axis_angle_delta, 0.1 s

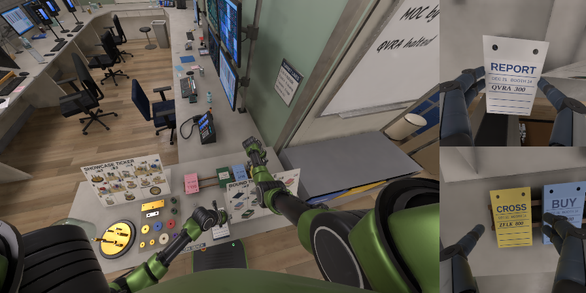R 564 -309 84, -20 -2 -98, -12 99 0, 97, tips 0 -57 145, 12 57 147, -12 57 147. L 248 -15 91, 5 1 -100, 14 -99 0, 82, tips 0 49 145, 12 -50 147, -12 -50 147. Base. Camera 106 -7 989, 58 -5 -81, -9 -100 0

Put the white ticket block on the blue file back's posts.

right gripper: 9.7; thumb: 0.0 0.0 0.0; index: 0.0 0.0 0.0; middle: 0.0 0.0 0.0
left position: 0.0 0.0 -0.2; gripper: 6.7; thumb: 0.0 -2.4 -0.3; index: 0.0 2.1 -0.1; middle: 0.0 2.1 -0.1
base: 0.0 0.0 0.0
